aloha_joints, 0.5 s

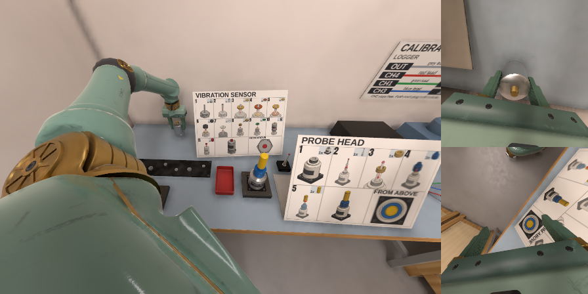R joints 123 32 -122 80 -92 95 -172, 548 -225 250, 0 0 -100, -5 100 0, 110. L joints -63 110 20 53 150 -68 29, 372 693 57, 0 0 -100, -70 71 0, 53. Torso joints 367. Base. Head 48 45. Camera 111 61 546, 47 53 -71, 74 -67 0
[-1.100, 1.920, 0.344, 0.924, 2.613, -1.182, 0.507, 0.48, 2.147, 0.556, -2.127, 1.396, -1.613, 1.651, -3.009, 1.00, 0.367, 0.000, 0.000, 0.000, 0.836, 0.784]

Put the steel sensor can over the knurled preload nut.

[-0.457, 1.760, 0.045, 1.225, 2.317, -1.364, 0.741, 0.39, 2.142, 0.556, -2.127, 1.394, -1.614, 1.648, -3.009, 1.00, 0.368, 0.000, 0.000, 0.000, 0.836, 0.784]
